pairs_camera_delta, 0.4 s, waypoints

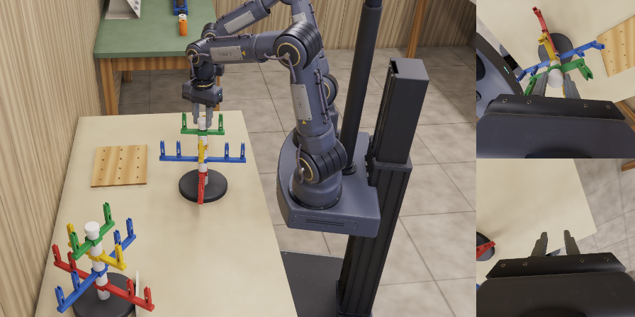R -100 -248 1907, -3 81 58, 28 -55 78, 33. L -107 -112 1542, -3 81 58, -89 -29 36, 32. Base. Camera 1071, 3 -81 -59

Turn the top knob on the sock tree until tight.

L: position x=+0 y=+0 z=-1 rotation rx=-1.5 ry=+41.7 rz=+30.1 grip=-10 | base forward=+0 left=+0 turn_left=+0.0
